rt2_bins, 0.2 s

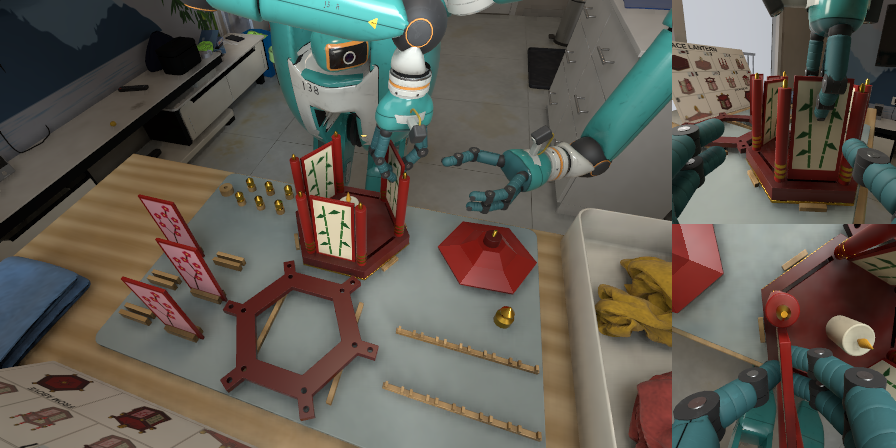R 313 180 941, 5 -5 -100, 49 -87 7, 0, tips 0 -8 145, 12 7 147, -12 7 146. L 302 296 935, 50 -86 0, -86 -50 0, 89, tips 0 54 145, 12 -53 146, -12 -53 147. Base. Camera 796 265 1340, -62 -27 -74, -33 94 -7

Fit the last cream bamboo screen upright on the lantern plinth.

0 128 127 127 128 128 128 255 128 128 128 128 128 128 128 128 128 128 128 128 128 128 128 74 128 128 128 128 128 128 128 128 128 128 128 128
